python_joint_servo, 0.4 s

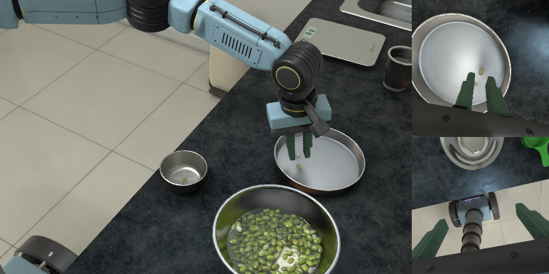R joints 111 39 -84 104 111 -104 69, 399 -159 1150, 0 0 -100, 0 -100 0, 110. L joints 88 43 -102 46 94 -71 -50, 600 467 905, 15 6 -99, -80 -58 -16, 19. Torso joints 280. Camera 776 -208 1595, -36 62 -70, 86 51 1
right.servo_j([1.932, 0.673, -1.466, 1.822, 1.936, -1.811, 1.209])
right.gripper.move(0.110)
left.servo_j([1.530, 0.752, -1.776, 0.809, 1.637, -1.238, -0.880])
left.gripper.move(0.019)
torso.move(0.280)

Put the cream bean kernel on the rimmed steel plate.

left.servo_j([1.648, 0.869, -1.759, 1.046, 1.591, -1.350, -0.763])
left.gripper.move(0.042)
